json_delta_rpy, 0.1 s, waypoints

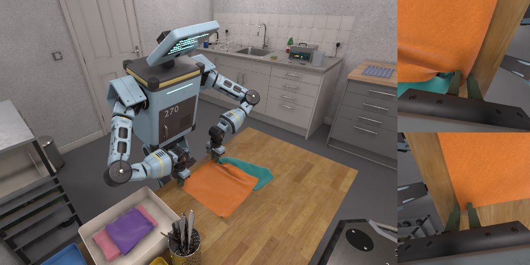R 230 -150 771, -9 -1 -100, 100 0 -9, 18. L 239 128 769, -9 1 -100, -100 -1 9, 17. Base. Camera 930 -661 1651, -61 58 -54, 71 70 -4

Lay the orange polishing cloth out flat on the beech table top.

{"right": {"position": {"x": -6.9, "y": -1.3, "z": 1.4}, "rotation": {"roll": -0.2, "pitch": 4.9, "yaw": -0.1}, "grip": 0.22}, "left": {"position": {"x": -8.6, "y": 1.3, "z": -0.6}, "rotation": {"roll": 0.0, "pitch": 4.9, "yaw": -0.1}, "grip": 0.22}, "base": {"forward": 0.2, "left": 0.1, "turn_left": 0.0}}
